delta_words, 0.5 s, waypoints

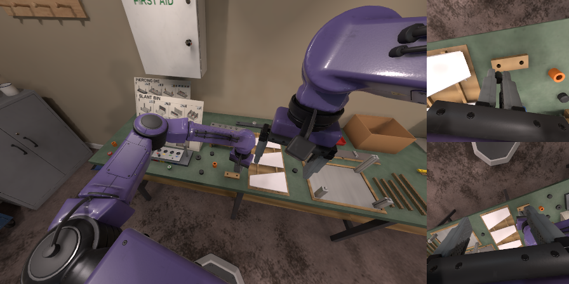R 152 263 188, 0 100 0, -92 0 39, 94. L 125 606 395, 1 100 1, -85 0 52, 12. Base. Head 23 46. Camera 684, 0 72 69, 100 0 0

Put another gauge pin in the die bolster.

R right 0 L left 7 down 3 near 125 cw 3 close 12
